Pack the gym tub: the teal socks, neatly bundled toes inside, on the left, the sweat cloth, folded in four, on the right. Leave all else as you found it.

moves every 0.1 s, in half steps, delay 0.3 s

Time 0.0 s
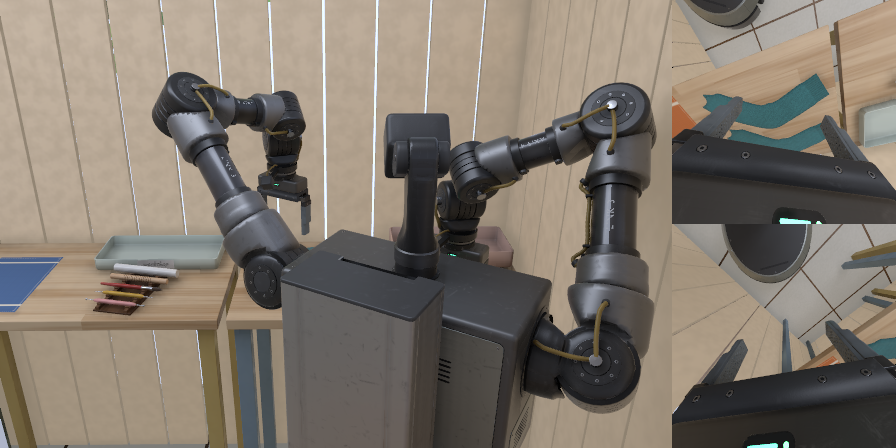C524 R556654507500600500414500551110e609559481 L468648584500600500414500551110e428564537

hold
R500498500 L500498500
R500492500e500492500 L500492500e500492500
R500484500e500484500 L500484500e500484500
R500476500e500474500 L500476498e500474500
R500468498e500468500 L500468498e500468500
R500460500e500460500 L500460500e500460500
R500454500e500456500 L502452500e500456500
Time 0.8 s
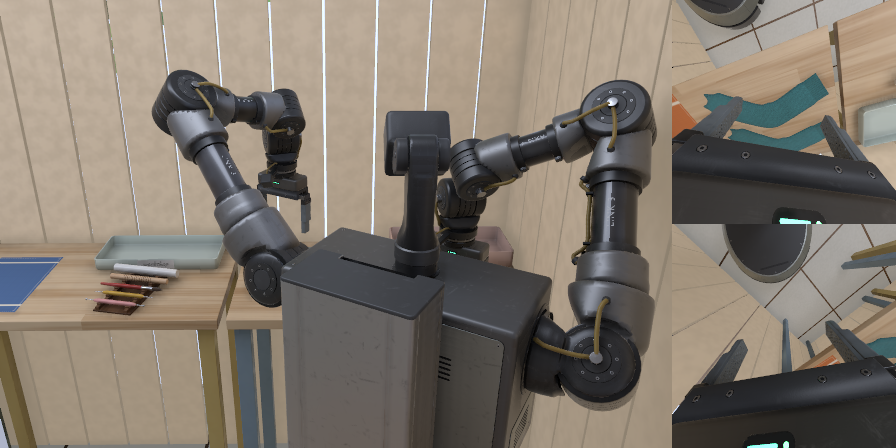C524 R556653507500600500414500551110e609557481 L468646584500600500414500551110e428562537

R500448500e502452496 L502448500e502452498
R500446498e502452496 L500446500e502452496
R500450498e500454496 L500450500e502452498
R500456498e500456500 L500454498e500456500
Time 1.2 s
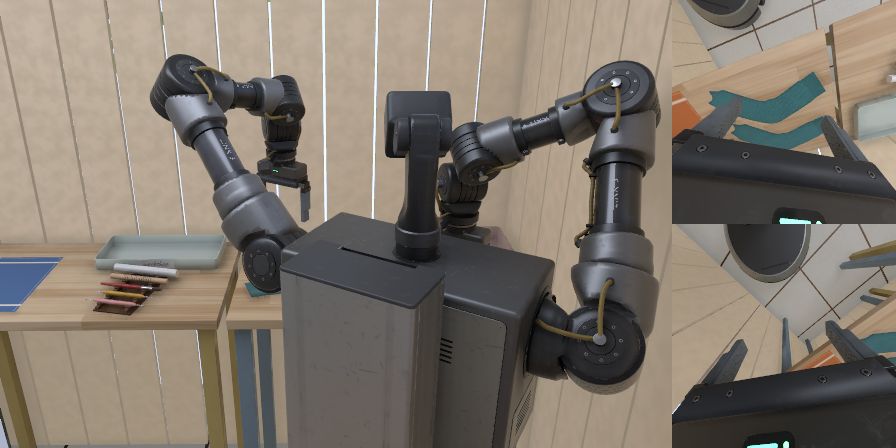C524 R556645507500600500414500551110e609549481 L468638584500600500414500551110e428555537

R500458500e500456500 L500458500e500456500
R500458500e500456500 L500458500e500458500
R500458500e500458500 L500458500e500458500
R502460500e500460502 L500460498e498460502
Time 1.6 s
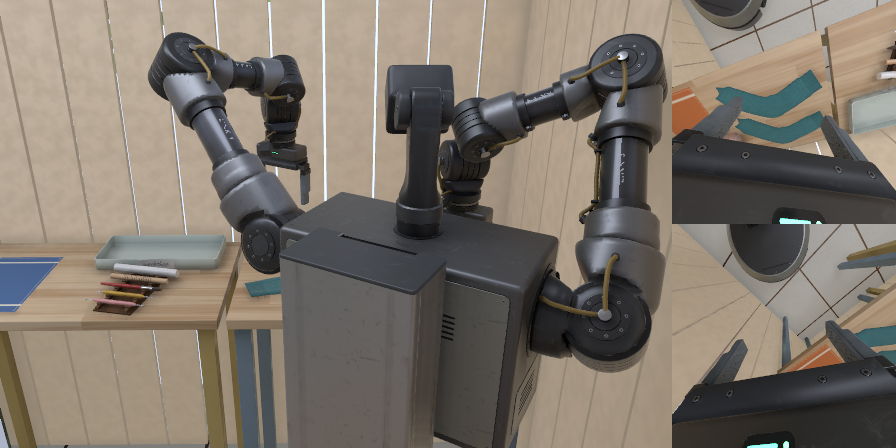C524 R556634507500600500414500551110e609540480 L468628584500600500414500551110e428545536

R502458500e500458502 L500456498e500458500
R500458500e500458500 L500456500e500456500
R500454500e500456498 L500454500e502456500
R500454498e500456500 L500456500e500456500
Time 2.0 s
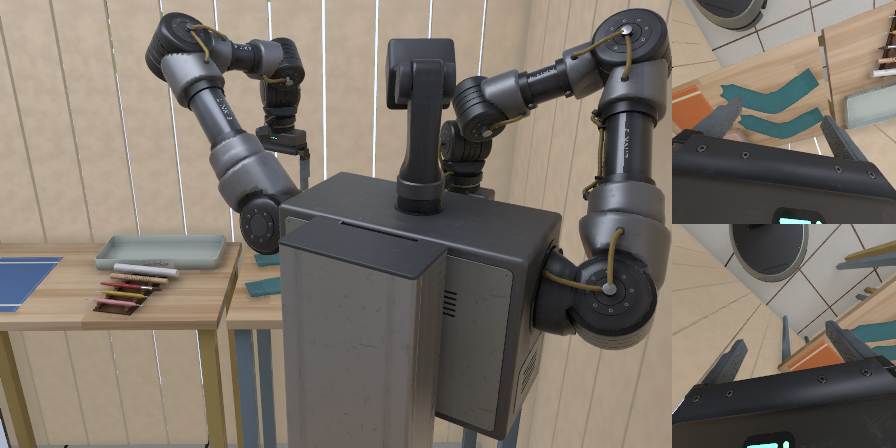C524 R556626507500600500414500551110e609531480 L468619584500600500414500551110e428536536

R500458498e500456502 L500458500e500456502
R500456500e500456502 L500456500e500456500
R500456500e500456500 L500456500e500456500
R500458500e500456500 L502458500e500458500
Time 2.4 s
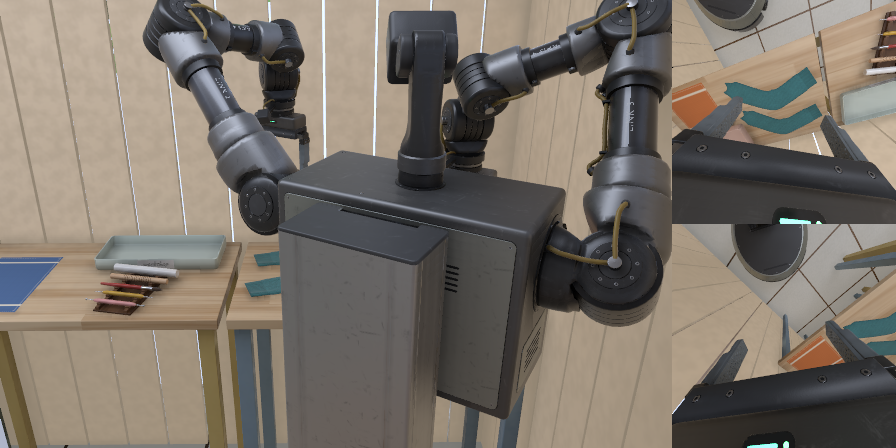C524 R556617507500600500414500551110e609522480 L468610584500600500414500551110e428527536

R500456500e500456500 L502456498e500456500
R500456500e500456500 L500454498e500456500
R500454498e500456500 L500454500e500456500
R500458498e500456500 L500458500e500458500
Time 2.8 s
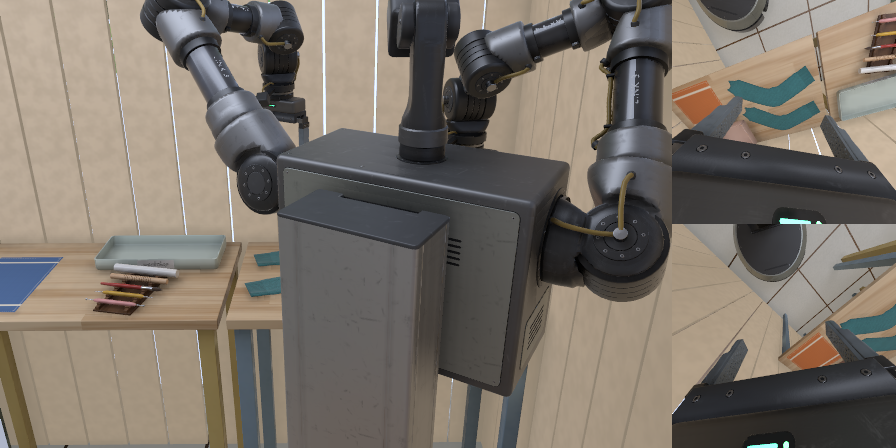C524 R556608507500600500414500551110e609513480 L468602584500600500414500551110e428519537

R500456500e500456500 L500458500e500456500
R502458500e500456500 L500456500e500456500
R500456500e500456500 L500456500e500456500
R500458500e500458502 L500458498e500458500
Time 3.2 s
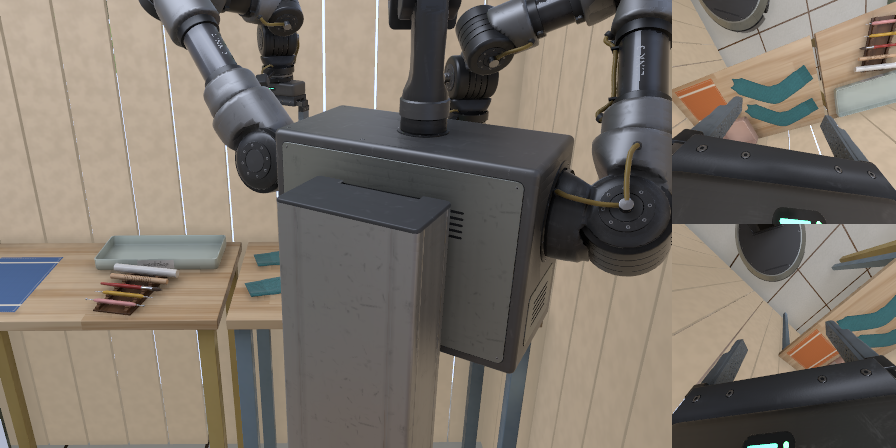C524 R556599507500600500414500551110e609504480 L468592584500600500414500551110e428509537

R500456500e500458500 L500456498e500456500
R500456500e500456500 L500454500e500456500
R500456498e500456500 L500454500e500456500
R500456498e500456500 L502456500e500456500
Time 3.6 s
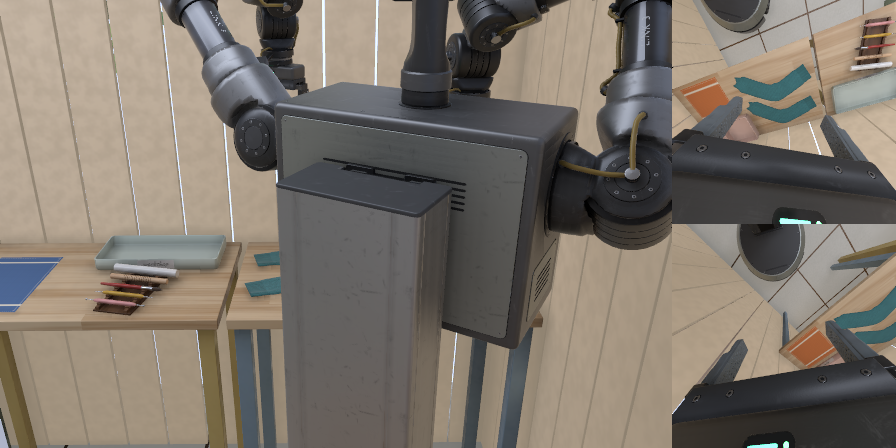C524 R556590507500600500414500551110e609495480 L468584584500600500414500551110e428500537

R502458500e500458500 L502458500e500458500
R502458500e500458500 L500458500e500458500
R500462500e500460502 L500462500e498460502
R500468500e500462508 L500470500e496464504
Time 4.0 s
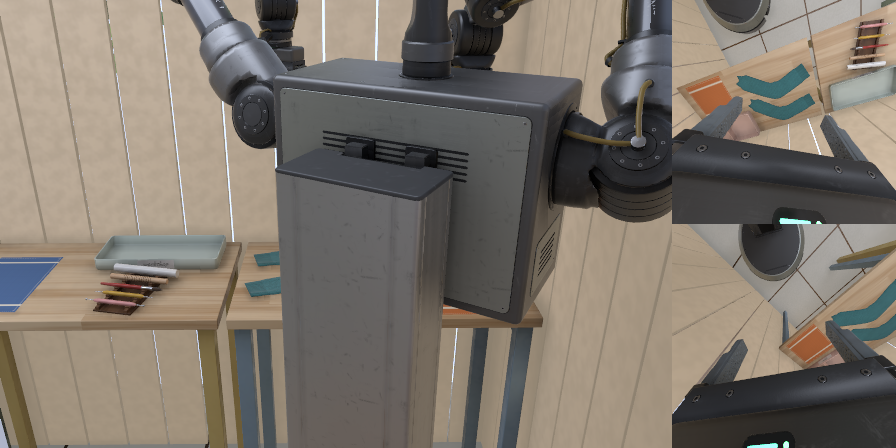C524 R556581507500600500414500551110e609486480 L468574584500600500414500551110e428491536

R500478500e500474506 L500480498e498474504
R500486500e500484502 L500486500e500484502
hold
hold
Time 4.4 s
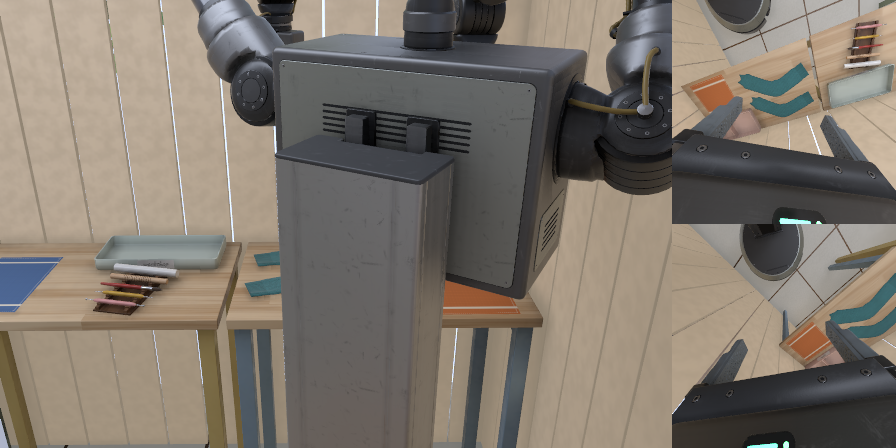C524 R556573507500600500414500551110e609478481 L468567584500600500414500551110e428483537

hold
hold
B500500501
B500500507
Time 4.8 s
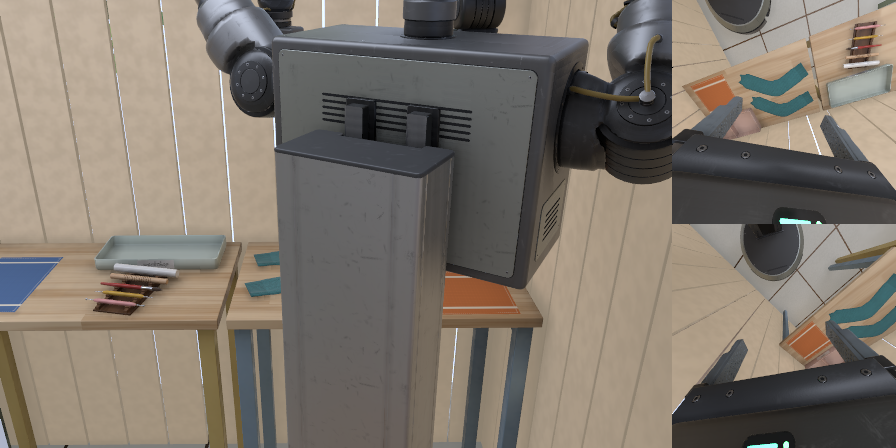C524 R556572507500600500414500551110e609476481 L468565584500600500414500551110e428481537

B500500518
B500500531
L494500498 B500500542
R494498500 B500500552
B500500560
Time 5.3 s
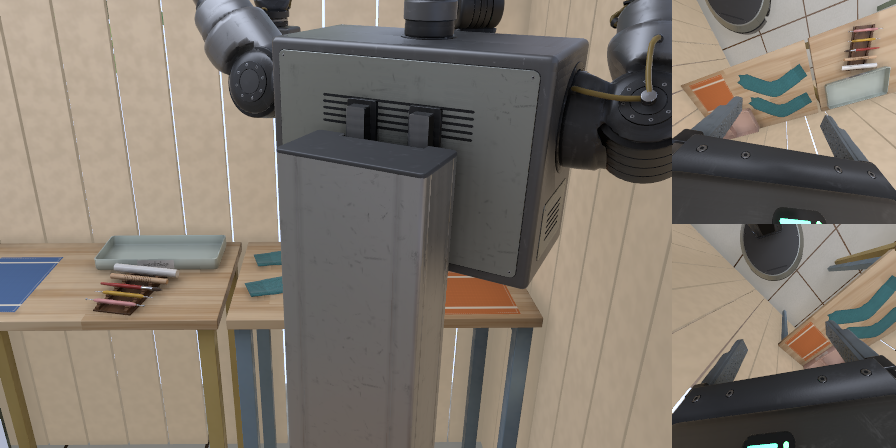C524 R555572508500600500413500549110e608476483 L465565583500600500413500549110e425481535

B501500566
L500498498 B501500572
L500498498 B500500575
R501500498 B500500576
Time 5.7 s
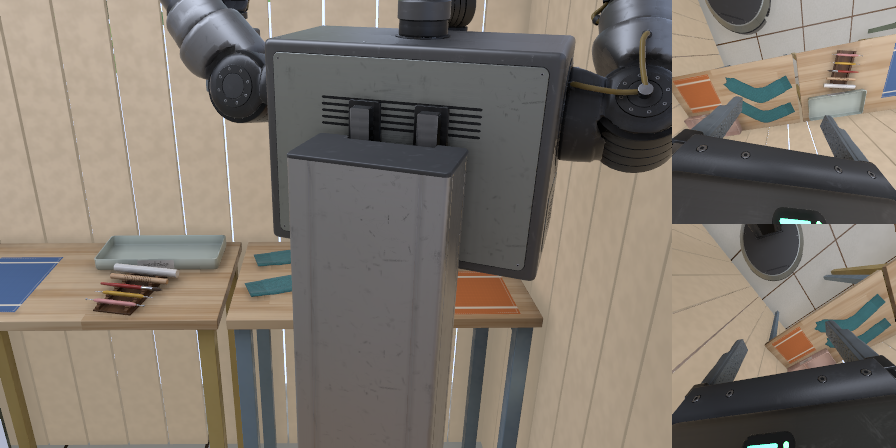C524 R543572512500600500406500535110e599476495 L442565572500600500406500535110e411481519

B500500575
B500500572
B500500566
B501500560
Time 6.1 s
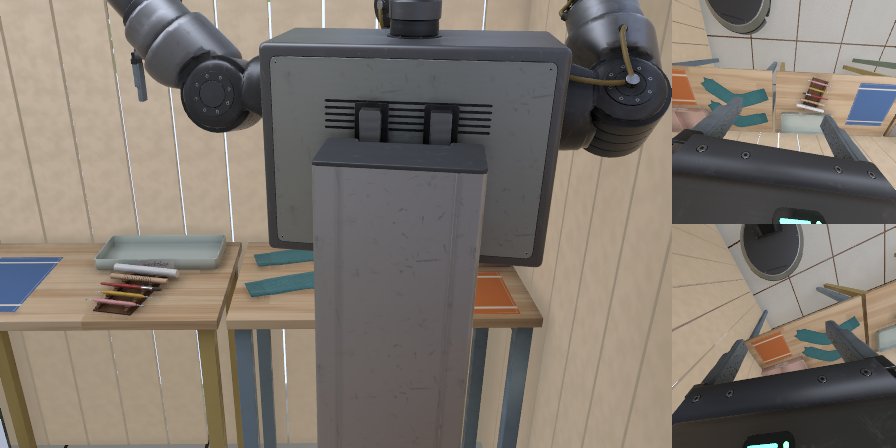C524 R525572515500600500401500513110e584476511 L414565550500600500401500513110e395482491

B501500552
L505498503 B500500542
B500500531
B500500519
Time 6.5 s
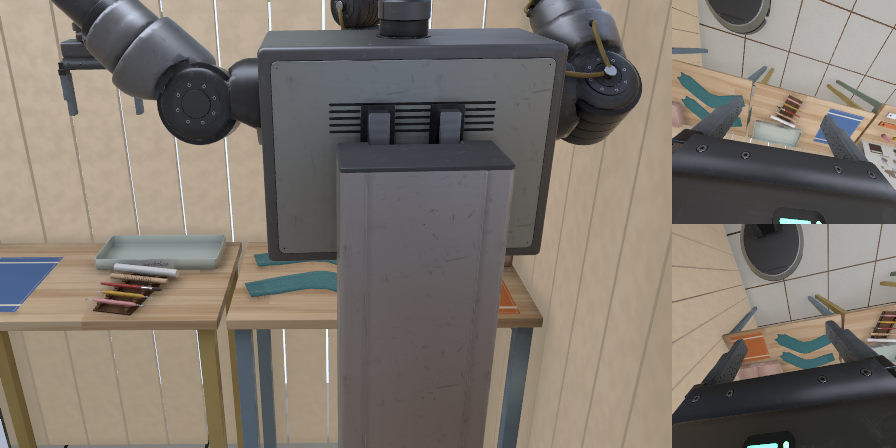C524 R508572513500600500400500492110e567476522 L392565525500600500400500492110e386482464

L503500503 B501500508
R505500504 L505500504 B506500501
R504500504 B517500499
B530500500
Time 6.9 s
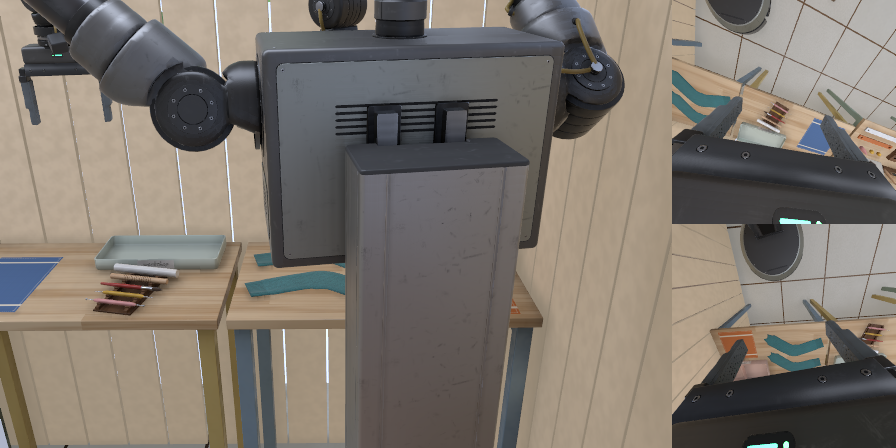C524 R501572511500600500402500482110e558476526 L384565511500600500402500482110e384481450

B541500501
B551500501
B557500501
B562500502
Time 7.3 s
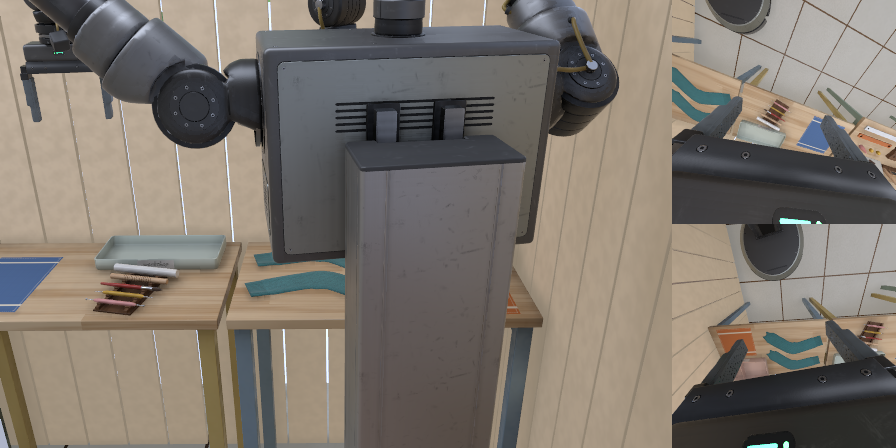C524 R500571517500600501402500482110e557476533 L384564517500600501402500482110e383481457

B563500502
B562500502
B558500502
B552500502
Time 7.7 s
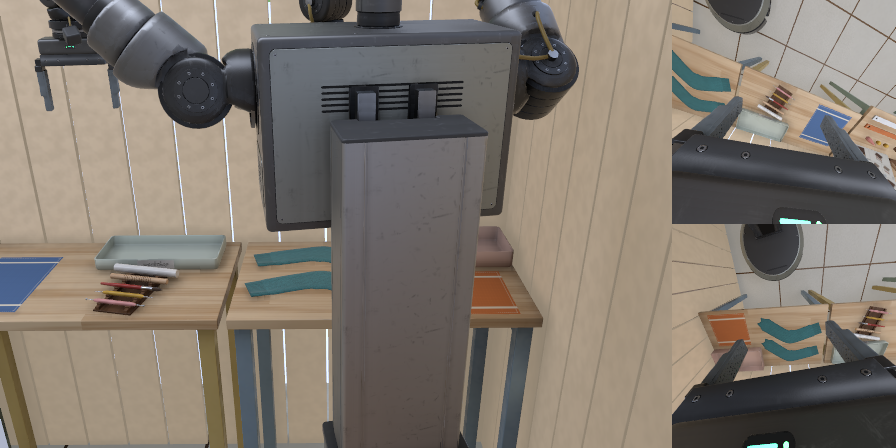C524 R495572543500600500402500482110e552476558 L378565542500600500402500482110e379481480

B545500501
B534500501
B521500500
B509500500
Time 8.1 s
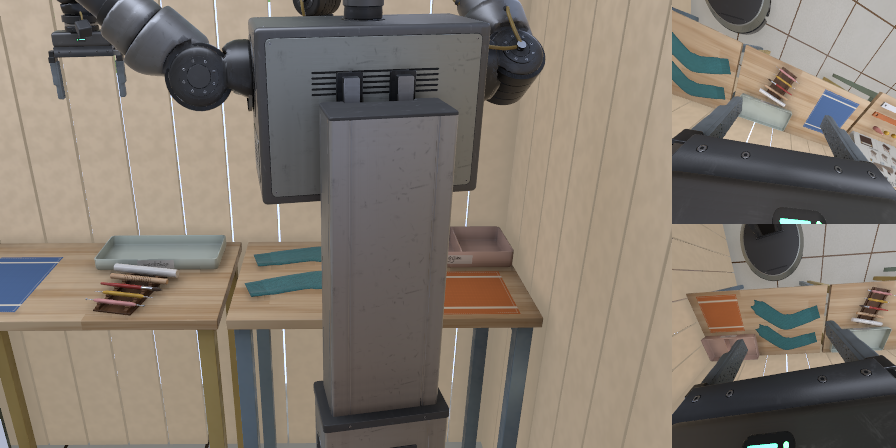C524 R490572568500600500402500481110e547476583 L373565567500600500402500481110e374481505

hold
hold
hold
hold
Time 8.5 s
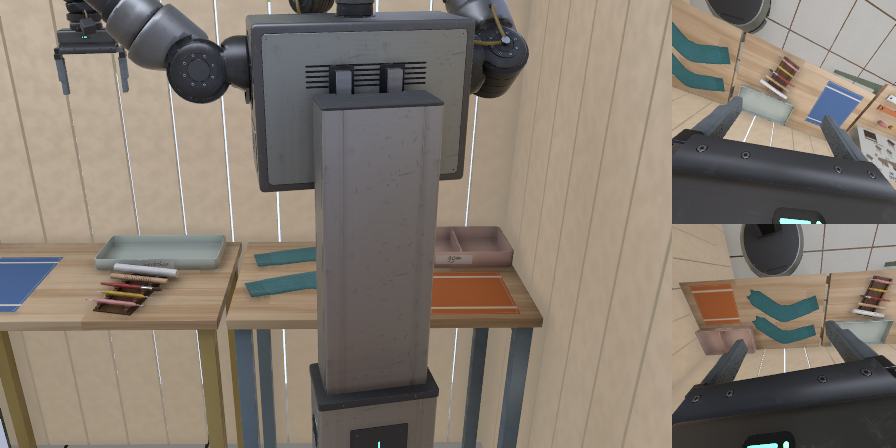C524 R487572580500600499402500481110e544476594 L371566578500600499402500481110e372481515

hold
hold
hold
hold
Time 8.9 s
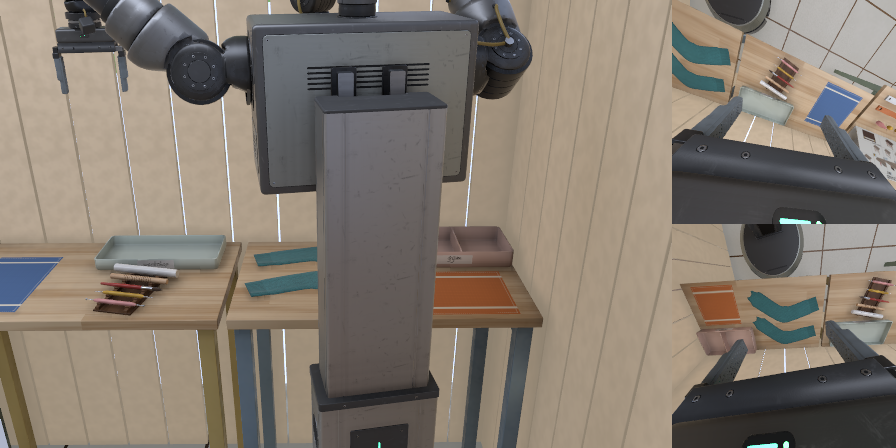C524 R488571577500600500402500481110e545476593 L371565576500600500402500481110e372481514

E499501
E483509
E455524
E423541
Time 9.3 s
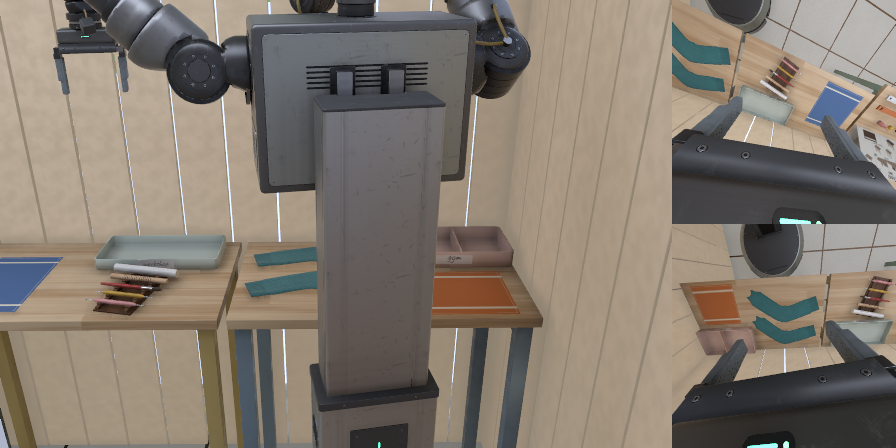C524 R488572578500600500402500481110e545476593 L371565576500600500402500481110e372481515

E404552
E403553
E423542
hold
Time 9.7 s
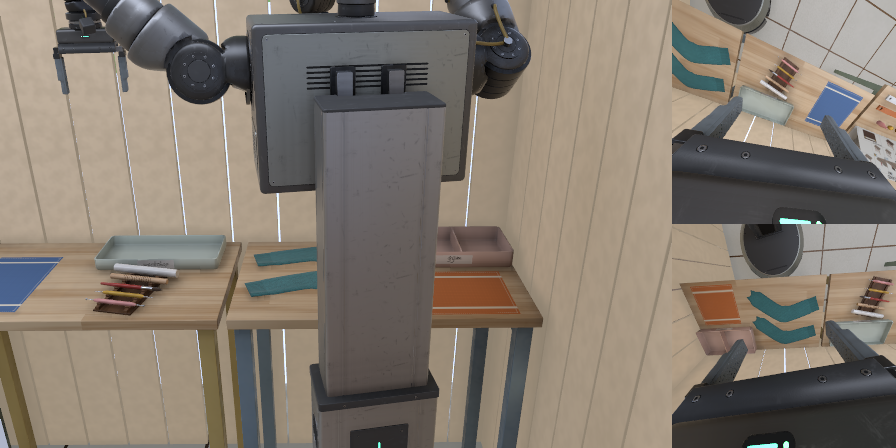C524 R487572578500600500402500481110e545476593 L371565577500600500402500481110e372481515

hold
hold
hold
hold
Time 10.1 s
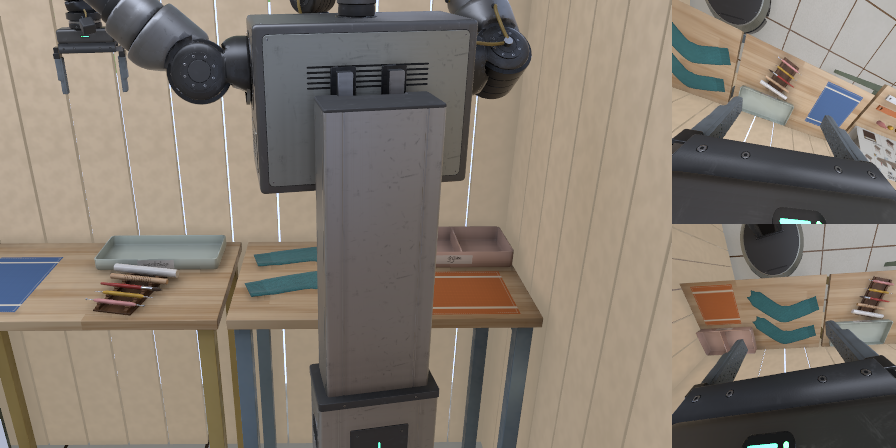C524 R488572578500600500402500481110e545476593 L371565576500600500402500481110e372481515

hold
hold
hold
R498502502500502502500
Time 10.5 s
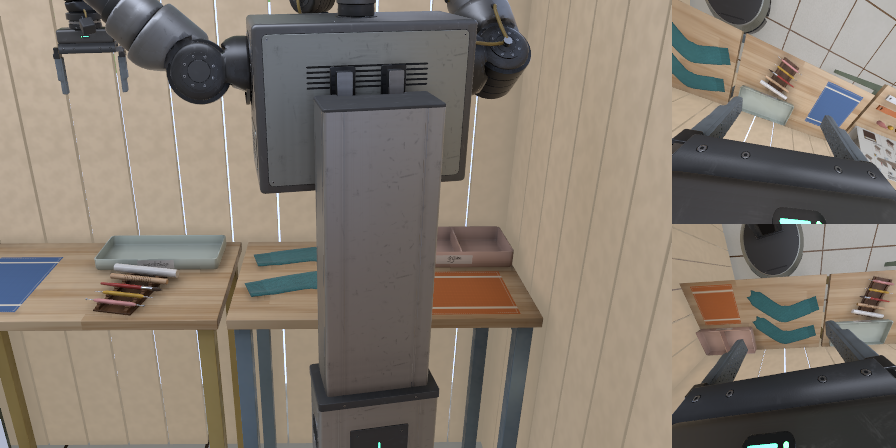C524 R488572578500600500402500481110e545476593 L371565576500600500402500481110e372481515

R491506502499504504500
R485510501501508506500
R479514502500512510500e494520519
R471518500499516514500e495530527
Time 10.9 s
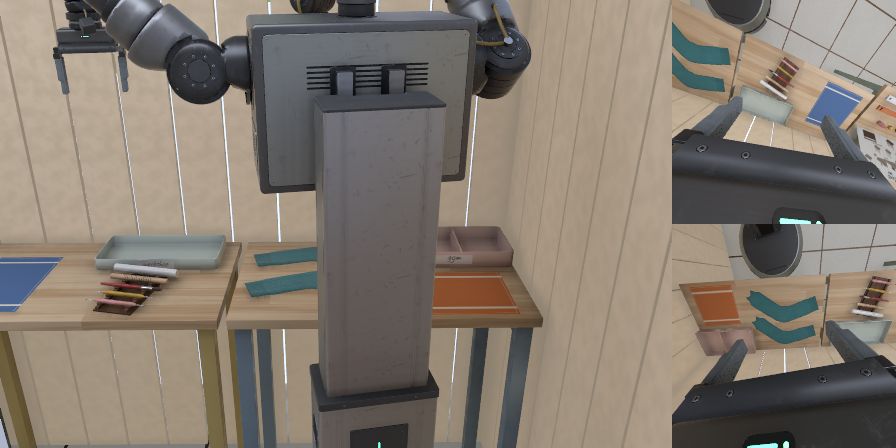C524 R487572578499600500402499482110e545476593 L371565576500600500402500481110e372481515

R463522501498520518500e493538533
R457526502498524522500e491544535
R449528502495528524500e490550539
R443528501493534527500e490558541
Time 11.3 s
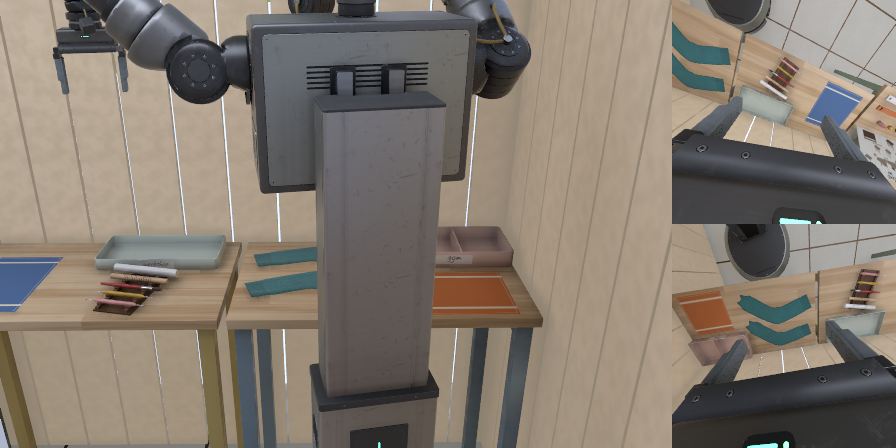C524 R482575578491600500401491491110e544480597 L371565576500600500402500481110e372481515

R439526500490538531500e490566543
R433524497487542534500e489576545
R429522496482548537500e489586545
R427518498478552540500e490594543
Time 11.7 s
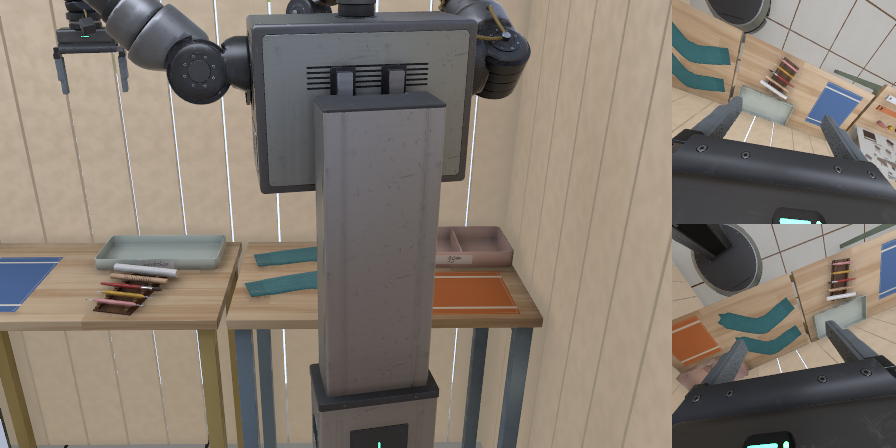C524 R471581579474597500404475513110e541490604 L371565576500600500402500481110e372481515

R429514500473556544500e490600539
R428508502466562546500e489610535
R432504505462566548500e488618528
R437498510458568549500e488622520
